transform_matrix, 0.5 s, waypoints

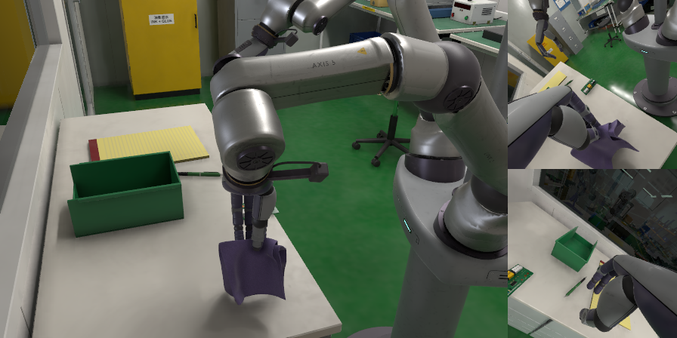R 551 -14 180, -1 0 -100, 94 34 -1, 38, tips 16 25 137, 25 79 138, 6 79 138, -14 79 134. L 478 422 125, 0 9 -100, -10 99 9, 0, tips 16 -43 136, 23 -57 139, 5 -56 138, -12 -52 134. Camera 444 987 568, 6 -87 -49, -100 -7 0
right matrix: -0.335 0.942 -0.008 0.551 0.942 0.335 0.004 -0.014 0.007 -0.006 -1.000 0.180; gripper: 0.038; thumb: 0.016 0.025 0.137; index: 0.025 0.079 0.138; middle: 0.006 0.079 0.138; ring: -0.014 0.079 0.134
left matrix: -0.995 -0.102 -0.004 0.478 -0.102 0.991 0.088 0.422 -0.005 0.088 -0.996 0.125; gripper: 0.000; thumb: 0.016 -0.043 0.136; index: 0.023 -0.057 0.139; middle: 0.005 -0.056 0.138; ring: -0.012 -0.052 0.134

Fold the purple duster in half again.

right matrix: -0.335 0.942 -0.008 0.551 0.942 0.335 0.004 -0.014 0.007 -0.006 -1.000 0.179; thumb: 0.017 0.024 0.137; middle: 0.005 0.079 0.138; ring: -0.015 0.079 0.134
left matrix: -0.995 -0.102 -0.010 0.482 -0.103 0.992 0.079 0.388 0.002 0.080 -0.997 0.111; thumb: 0.022 -0.083 0.115; index: 0.021 -0.029 0.125; middle: 0.005 -0.042 0.130; ring: -0.011 -0.052 0.134
